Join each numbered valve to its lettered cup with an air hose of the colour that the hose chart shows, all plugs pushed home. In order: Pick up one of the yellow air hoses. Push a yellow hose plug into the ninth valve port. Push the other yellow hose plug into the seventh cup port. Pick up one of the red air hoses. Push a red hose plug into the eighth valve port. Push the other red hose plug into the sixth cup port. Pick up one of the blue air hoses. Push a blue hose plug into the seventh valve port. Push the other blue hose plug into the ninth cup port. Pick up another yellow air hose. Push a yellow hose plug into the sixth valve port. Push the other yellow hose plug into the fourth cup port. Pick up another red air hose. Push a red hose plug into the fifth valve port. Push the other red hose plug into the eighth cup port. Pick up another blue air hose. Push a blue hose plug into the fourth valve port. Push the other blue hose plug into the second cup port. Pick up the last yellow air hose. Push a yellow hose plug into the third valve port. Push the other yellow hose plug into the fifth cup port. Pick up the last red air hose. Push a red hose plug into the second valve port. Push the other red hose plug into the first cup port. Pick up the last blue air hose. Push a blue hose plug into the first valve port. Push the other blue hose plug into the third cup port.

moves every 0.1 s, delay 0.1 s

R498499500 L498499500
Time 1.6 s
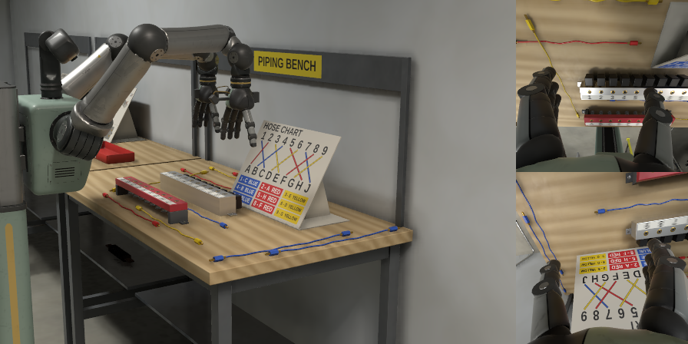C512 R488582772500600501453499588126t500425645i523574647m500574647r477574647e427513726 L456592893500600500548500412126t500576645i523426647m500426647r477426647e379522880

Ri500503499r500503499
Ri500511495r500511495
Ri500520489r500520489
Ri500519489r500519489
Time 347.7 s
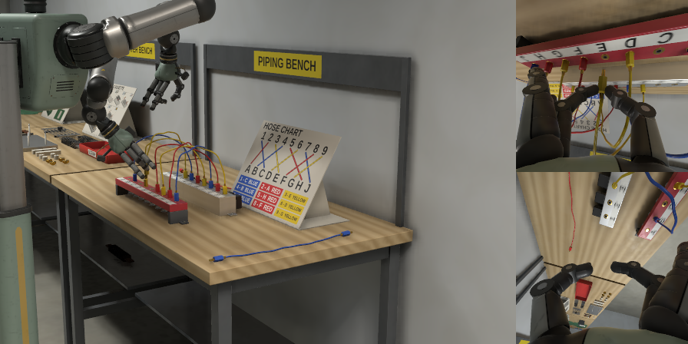C512 R422570883496598521437513424024t500478629i523602629m500520631r477602629e454488802 L409617824564575514476503597006t500512644i523413641m500489645r477420644e372522876

R497507514490514501500e472493532 L502511501499500499500e489516513
R497507513490514500500e471494531 L500505500e492509510
R498506511492512500500e473498528 L499501500500500500500
R498505509494509499500e479502522
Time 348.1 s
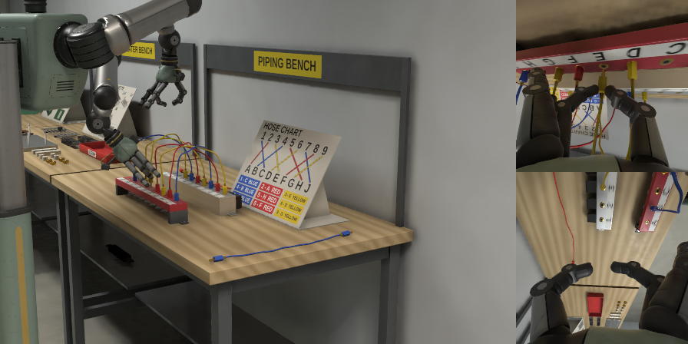C512 R421573889497600506422501438024t500478629i523602629m500520631r477602629e442484815 L412622826565575514476503597006t500512644i523413641m500489645r477420644e368530881

R499503506496506499500e484501516
R499502502498504500500e489499510
hold
R499499499
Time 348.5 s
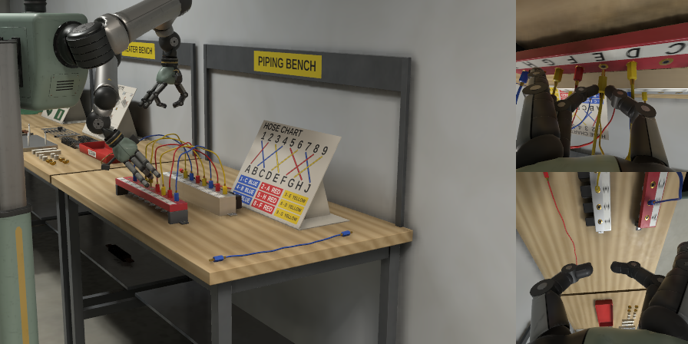C512 R421575892497600499415497447024t500478629i523602629m500520631r477602629e436483821 L411623826564575513476503597006t500512644i523413641m500489645r477420644e368530881

hold
hold
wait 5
R500500499
hold
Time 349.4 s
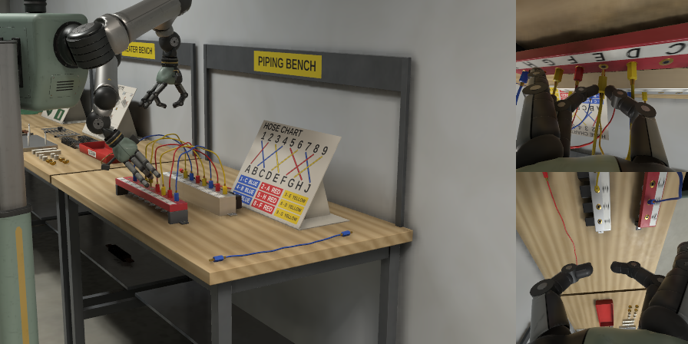C512 R421575892497600499415497447024t500478629i523602629m500520631r477602629e436483821 L411622825564575513476503597006t500512644i523413641m500489645r477420644e368530881

hold
hold
L500500499e497503505
L501502499e495507507
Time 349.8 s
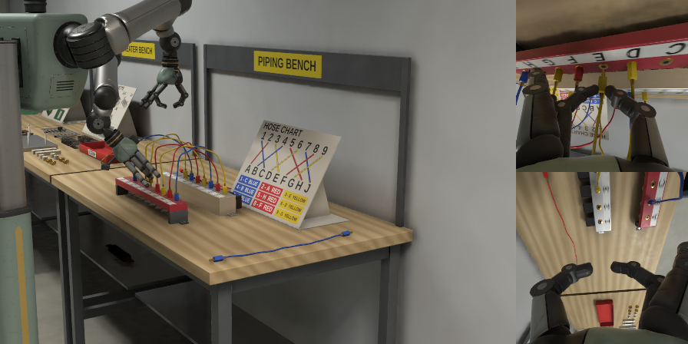C512 R422575892497600499415497447024t500478629i523602629m500520631r477602629e436483821 L412623825564575513476503597006t500512644i523413641m500489645r477420644e368530881

L500505499499500499500e493508508
L499507499e493508507
L499507500e493508506
L499507500e493508506
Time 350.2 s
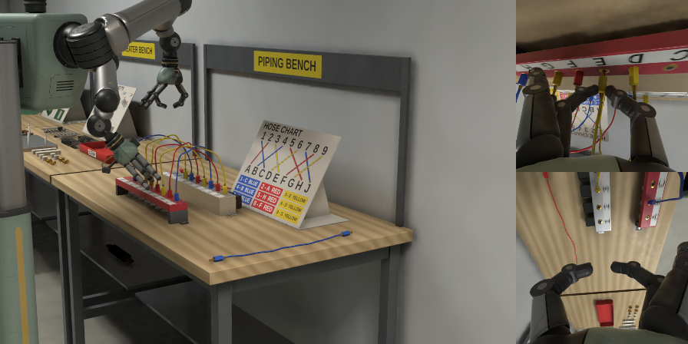C512 R422575892497600499415497447024t500478629i523602629m500520631r477602629e436483821 L412625825565575513476504597006t500512644i523413641m500489645r477420644e366534883

L498509499e493509505
L498510499e494508504
L498511499e495506503
L499513500e495505503
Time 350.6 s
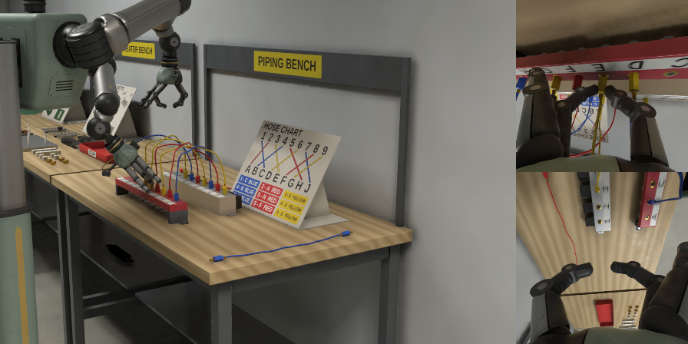C512 R421575892498600499415498447024t500478629i523602629m500520631r477602629e436483821 L412628825565575513476504597006t500512643i523413641m500488645r477420644e363540885

L499511499e496504503
L499511499e496505502
L499507499e497503502
L499503499t500479489m500533481r500501500e498501501
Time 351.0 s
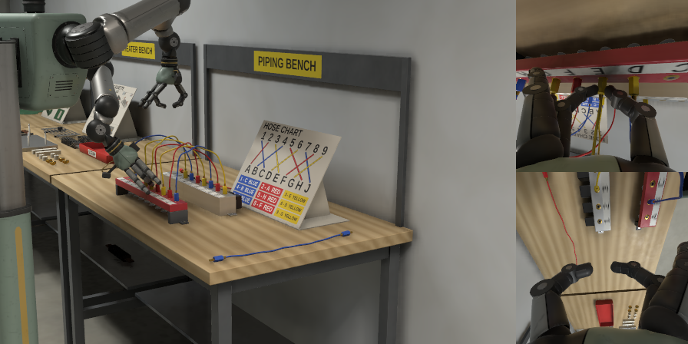C512 R421575892498600499415498447024t500478629i523602629m500520631r477602629e436483821 L412629826566574513476504597006t500512643i523413641m500488645r477420644e361542887

L499501499t500483492i500499499m500527486e500498500
L499500499t500486494m500523489r500501500
L499500499t500488495m500520491r500502501
Lt500489496m500517493
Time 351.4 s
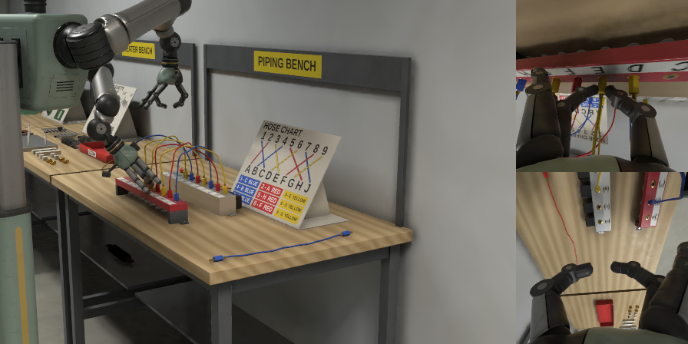C512 R422575892497600499415497447024t500478629i523602629m500520631r477602629e436483821 L412628826565575513476504597007t500513644i523416643m500488645r477421645e360543887

R499499498 Lt500491497m500515494
Lt500492497i500495497m500513495
R499499500 Lt500493498m500511496
R498499501 L499500501t500494498m500509497 B500499500
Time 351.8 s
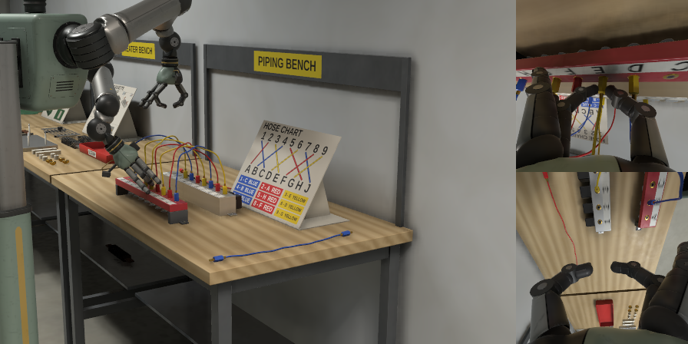C512 R421575892497600499415497447024t500478629i523602629m500520631r477602629e436483821 L412628825565575513476504597008t500513644i523414642m500488646r477423646e360543887

R497500503 L497500503t500495498m500508497r500499499 B499496500
R496500505 L496500506t500496499i500498498m500507498r500498499 B498493500
R494500506 L495501508t500497499i500497498m500506498r500495497 B497491500
R493499507 L494501509t500498499i500495497m500505498r500493496 B497489500
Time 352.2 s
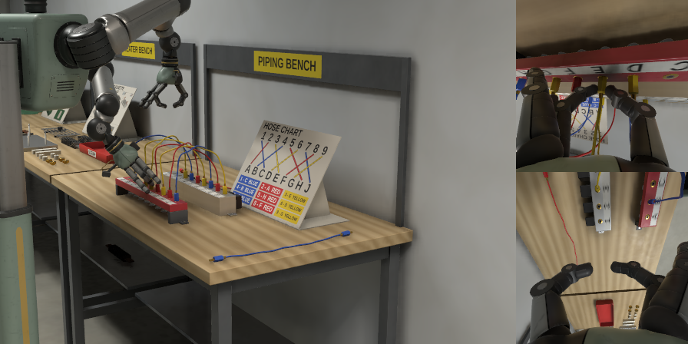C512 R421575892498600499415497447024t500478629i523602629m500520631r477602629e435484821 L412628826565575513476505597009t500513644i523412641m500487646r477421645e361542887

R493499509 L493500510i500493495m500504499r500492496 B496488500
R492500511 L492500511t500498500r500492496 B496487500
R492500512 L492500512t500496499i500495496m500506498e496485509 B496486500
R492499510 L492500511i500498498m500508498r500499500e497484508 B496486501
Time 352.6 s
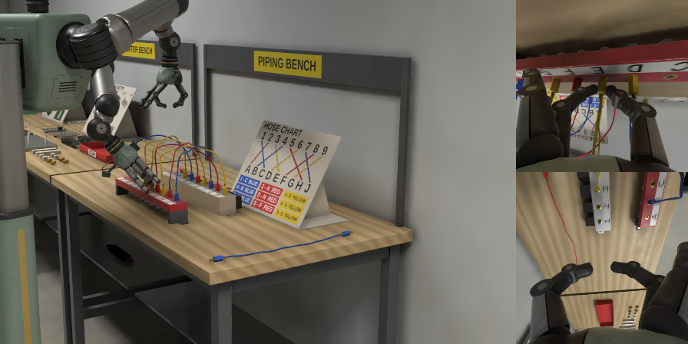C512 R421575892497600499415497447024t500478629i523602629m500520631r477602629e433485820 L412628826565575513476504597009t500514644i523408638m500487646r477412640e361539887

R493500509 L493500510m500506498r500502501e498484508 B496487500
R494500508 L494500509t500497499m500505498r500501501 B496489500
R494499507 L495500507t500498499i500495496m500503499r500499499 B497491500
R495499505 L496500505i500493495r500496497 B498493500
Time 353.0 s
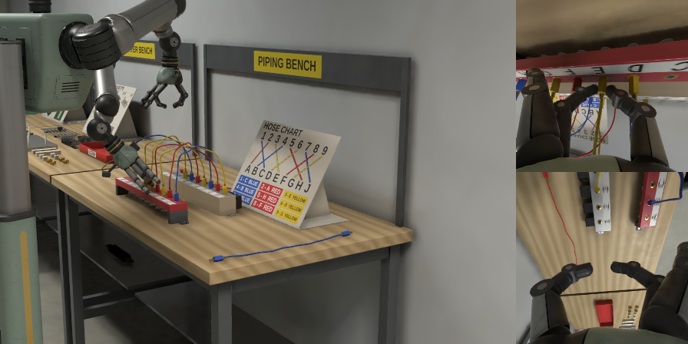C512 R421575892497600499415497447024t500478629i523602629m500520631r477602629e431486819 L412628825565575513476504597009t500514645i523411640m500487646r477412640e363533885

R497500503 L497500503t500498500i500492494m500502500r500495496 B499495500
R499500501 L499500501t500497499m500503499r500495497
Lm500504498r500498499
R499499499 Lm500503499
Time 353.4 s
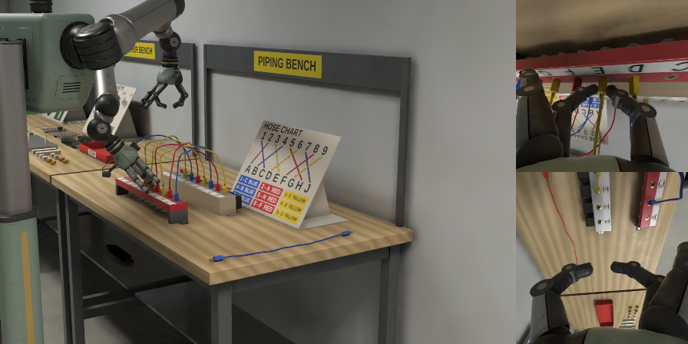C512 R421575892497600499415497447024t500478629i523602629m500520631r477602629e431486819 L412628825565575513476504597010t500514645i523406636m500487646r477406636e363532884

Lt500498499r500500499
Lt500497499m500505498r500501500
Lt500496499i500498498m500506498r500502501
Li500499499r500503502
Li500500499m500507498r500504503
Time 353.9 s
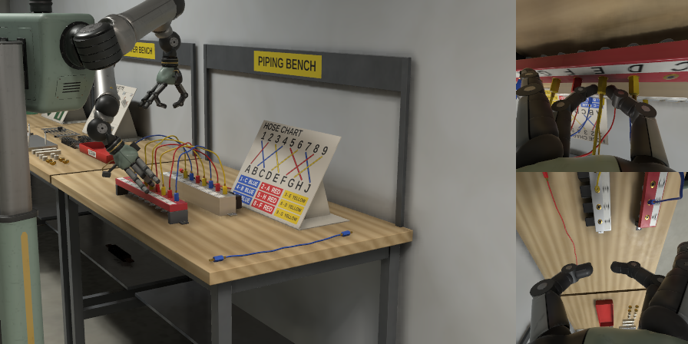C512 R421575892497600499415497447024t500478629i523602629m500520631r477602629e431486819 L412628826565575513476504597009t500514644i523407637m500487646r477408637e363532884

Li500499499r500504503
Lm500506498
Lt500497499i500496497m500505498r500501501
Lt500499500i500492494m500503499r500497498
Lt500503500i500494496m500498500r500490493
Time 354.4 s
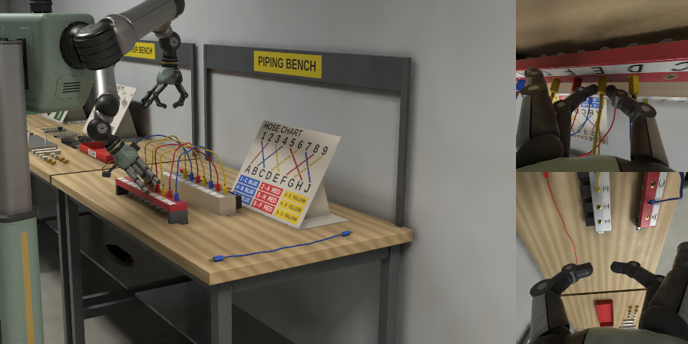C512 R421575892497600499415497447024t500478629i523602629m500520631r477602629e431486819 L412628826565575513476504597009t500514645i523409639m500487646r477412640e363532884

Lt500505500i500489491m500495500r500487491
Lt500506500i500493494r500489491
Lt500506500
Li500497497
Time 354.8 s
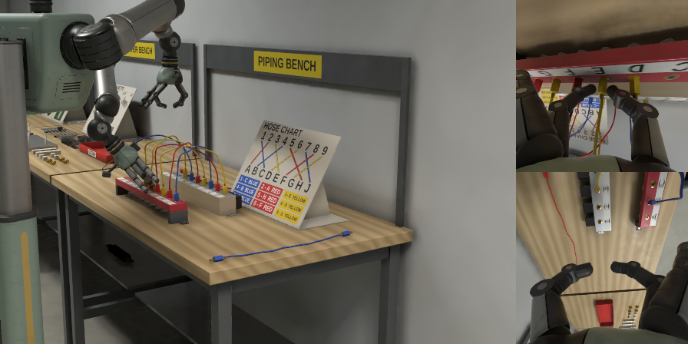C512 R421575892497600499415497447024t500478629i523602629m500520631r477602629e431486819 L412628825565575513476504597017t500517644i523399631m500483646r477400631e363532884

Lt500505501i500498498
L498499500
L493497499
L487493497t500504501
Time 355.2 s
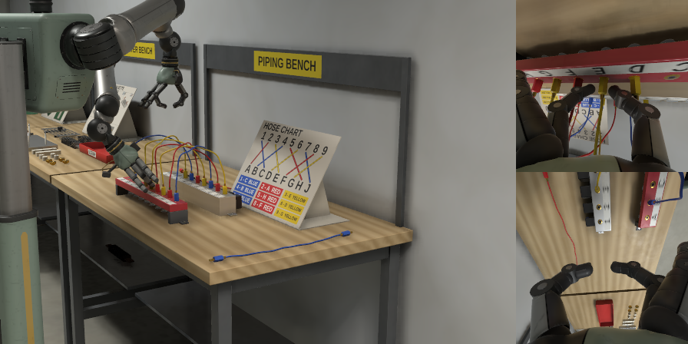C512 R421575892497600499415497447024t500478629i523602629m500520631r477602629e431486819 L412628825565575513476504597020t500519645i523397629m500482646r477398629e363533884

L479489494
L473487492t500503500m500497500
L477488493m500496500
L484491495e471550499
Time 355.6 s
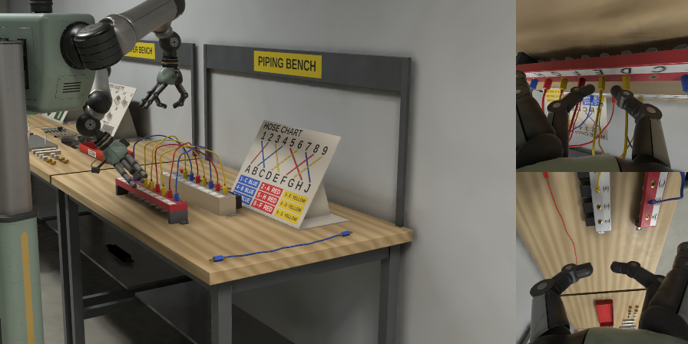C512 R421575892497600499415497447024t500478629i523602629m500520631r477602629e431486819 L402624823565575512476505597025t500523645i523397629m500481646r477398629e358541887

L492495497e477537498
Le490513499
hold
hold
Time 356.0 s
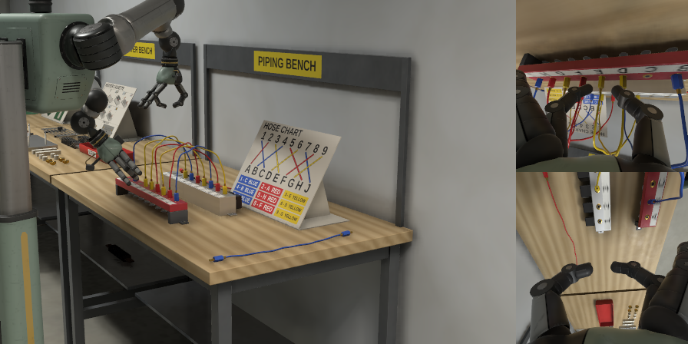C512 R421575892498600499415497447024t500478629i523602629m500520631r477602629e431486819 L400622823565575512476504597028t500524645i523397629m500478646r477398629e349555887

L499499498
hold
hold
hold
hold
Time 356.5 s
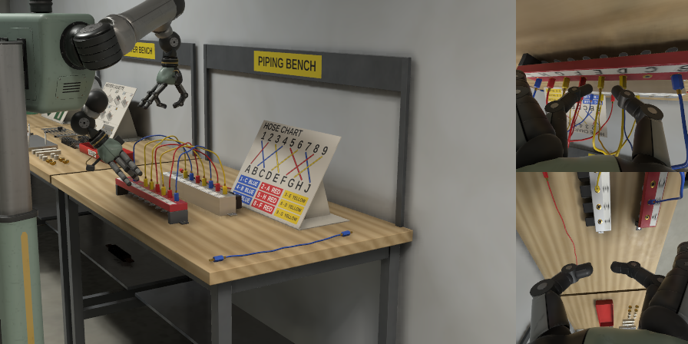C512 R421575892498600499415497447024t500478629i523602629m500520631r477602629e431486819 L400623823565575513476504597028t500524645i523397629m500478646r477398629e349555887

hold
Le486509503
Le475517506
Le474513508
L499497498500500499500e479505509
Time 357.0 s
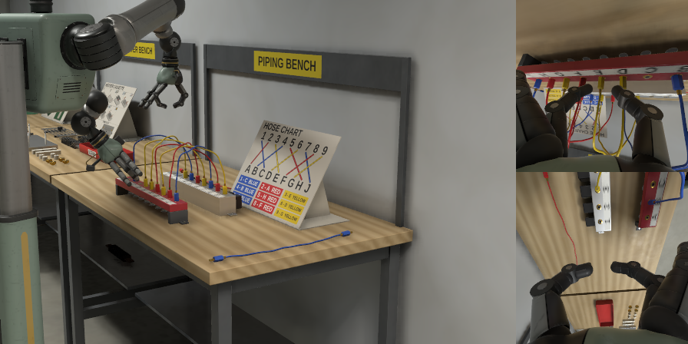C512 R421575892497600499415497447024t500478629i523602629m500520631r477602629e431486819 L400623823564575513476504597028t500524645i523397629m500478646r477398629e343560888

Le483500509
L500497497e486497509
Le488494509
Le490493509
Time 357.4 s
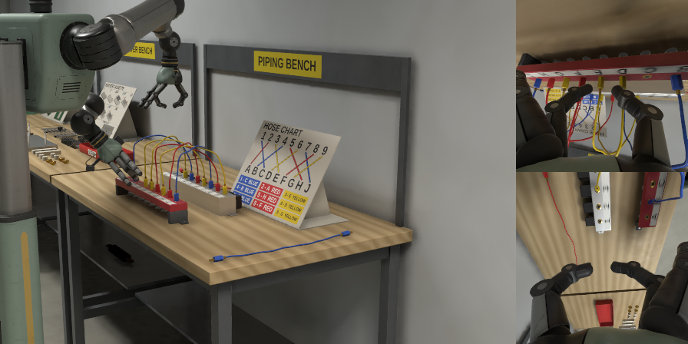C512 R421575892497600499415497447024t500478629i523602629m500520631r477602629e431486819 L399623823564575513475504597028t500524645i523397629m500478646r477398629e334564891

Le492493508
Le494493508
Le495493507
L501498498e495495507
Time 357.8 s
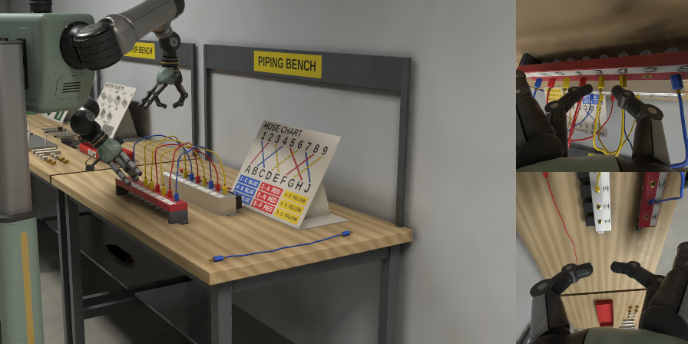C512 R421575892498600499415497447024t500478629i523602629m500520631r477602629e431486819 L399623823564575513475504597028t500524645i523397629m500478646r477398629e329563893

Le495496505
Le497497504
Le498498503
Le498499502
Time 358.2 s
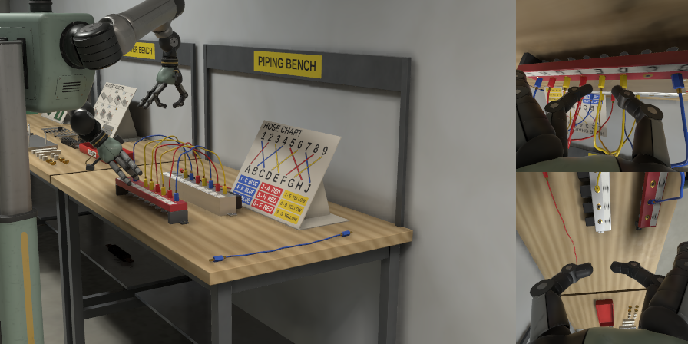C512 R421575892498600499415497447024t500478629i523602629m500520631r477602629e431486819 L399622823565575513476504597028t500524645i523397629m500478646r477398629e326562894

Le498500501
Le498502500
Le498504498
Le498505497
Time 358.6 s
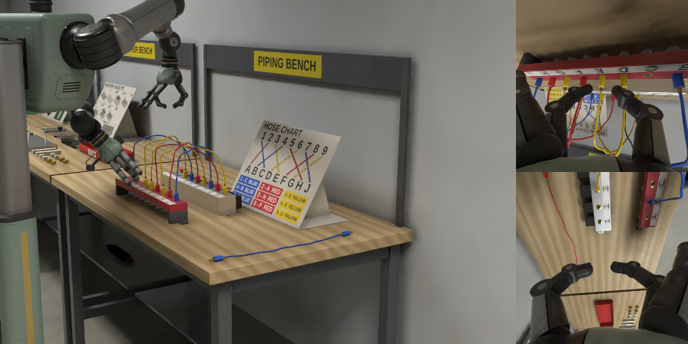C512 R421575892498600499415497447024t500478629i523602629m500520631r477602629e431486819 L400622823565575513476504597028t500524645i523397629m500478646r477398629e326562895

Le498508495
L500500499e504493504
Le500489507
L497499503500501499500e500484510
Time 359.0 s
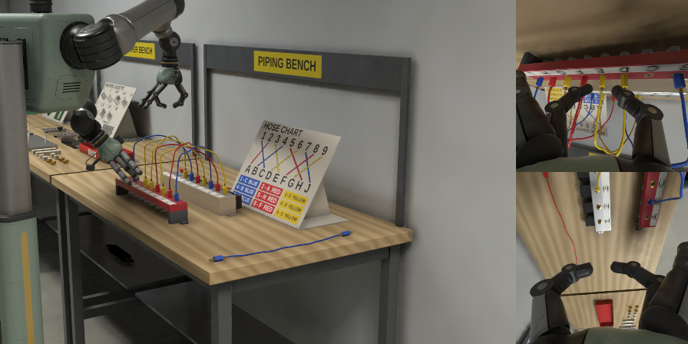C512 R421575892498600499415497447024t500478629i523602629m500520631r477602629e431486819 L400622823565575513476504597028t500524645i523397629m500478646r477398629e327562894

L493498508500503499500e493482514
L489496517501506498500e477484516
L484495524501509497500e427511509
L477494535501512495500e373528495
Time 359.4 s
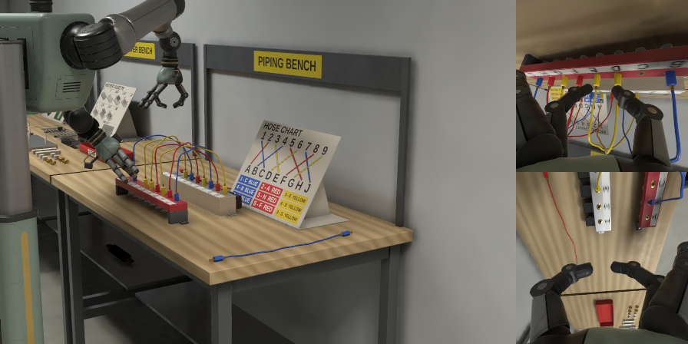C512 R422575892497600499415497447024t500478629i523602629m500520631r477602629e431486819 L396621828567574507484505599028t500524645i523397629m500478646r477398629e314559900

L470493543501515495500e384489503
L467492545501517495500e420449512
L471490544500517496500
L475486542500516497500
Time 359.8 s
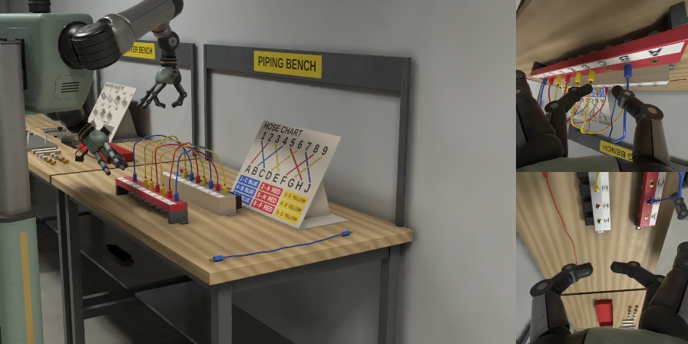C512 R420575892498600499415498447024t500478629i523602629m500520631r477602629e431486819 L384618845572570494505504600029t500524645i523397629m500478646r477398629e280552901

L479479540500513498500
L481472539500511498500
L484466538500509498500
L487462537500507499500
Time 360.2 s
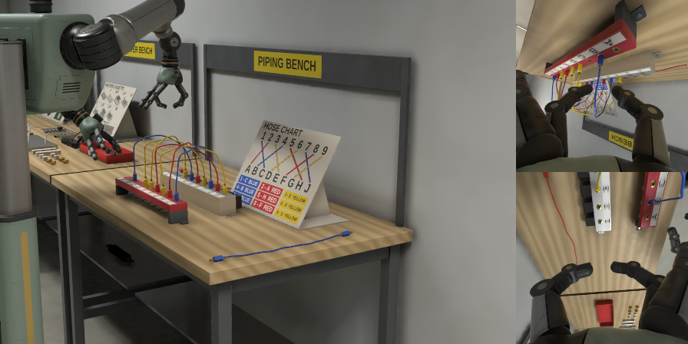C512 R421575892497600499415497447024t500478629i523602629m500520631r477602629e431486819 L375605865572566480525503597029t500524645i523397629m500478646r477398629e255528897

L490461536500507499500
L490461536500508499500
L489461535500510499500
L488462533500511498500
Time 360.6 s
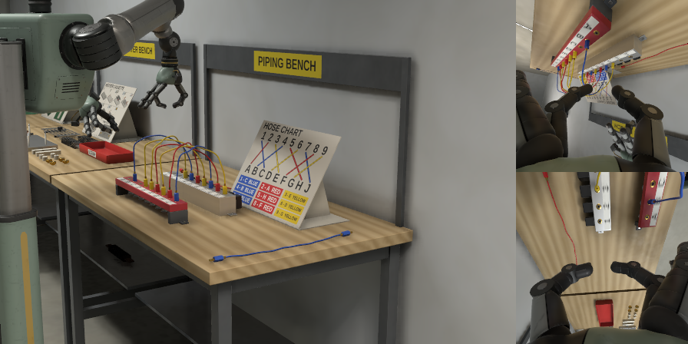C512 R421575892498600499415497447024t500478629i523602629m500520631r477602629e431487819 L371591879571564472534502594029t500524645i523397629m500478646r477398629e248522893

L488466529500512497500
L490472523500510497500
L494481515501507498500
L497489507501505499500
